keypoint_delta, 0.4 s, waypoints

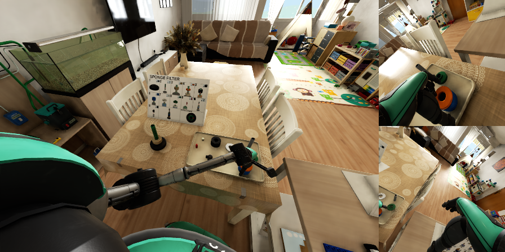R 487 139 166, 0 100 0, 39 0 92, 96, tips 15 -12 123, 21 106 124, 4 106 125, -13 107 122, -28 104 102. L 260 570 292, 6 100 -5, -69 1 -73, 62, tips 15 5 124, 15 -101 125, 6 -44 74, -10 -40 66, -21 -39 60. Base. Head 23 42. Camera 614, -2 71 71, 100 2 0

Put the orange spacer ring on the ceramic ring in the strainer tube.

R500500500 L471501522564486463545484458t500494499i500508501m500500501r500500500l500500500 E500500
